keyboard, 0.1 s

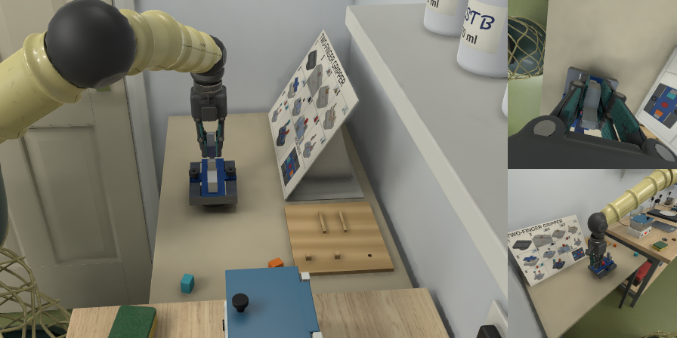R -105 715 1129, 0 100 0, 100 0 6, 21. Camera 774, 0 57 82, 100 0 0

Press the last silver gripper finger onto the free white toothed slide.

> f2 x21
